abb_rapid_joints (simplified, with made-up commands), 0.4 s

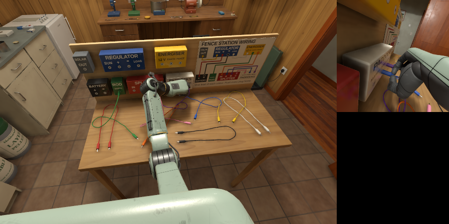R joints -96 43 70 -57 -87 89, 201 747 98, 31 42 -85, 94 0 34, 0, tips 22 45 129, 25 65 131, 8 53 77, -14 52 68. Torso joints 564. Base. Head 83 48. Camera 40 79 682, 8 66 -74, 99 -12 0
MoveAbsJ [-95.7,43.1,69.6,-57.4,-86.9,88.8], v10, fine, tool0;
g_MoveTo 0.0;
Set_thumb [22.1,44.7,128.6];
Set_index [25.5,65.0,130.7];
Set_middle [8.2,53.5,76.7];
Set_ring [-13.9,51.6,68.0];
Set_torso [563.9];
Set_base [0.0,0.0,0.0];
Set_head [83.2,48.0];

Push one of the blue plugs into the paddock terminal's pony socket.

MoveAbsJ [-95.7,43.2,69.4,-57.4,-86.7,88.8], v10, fine, tool0;
g_MoveTo 12.1;
Set_thumb [22.2,34.2,129.2];
Set_index [23.3,78.3,131.0];
Set_middle [8.2,52.5,88.7];
Set_ring [-13.9,49.0,79.8];
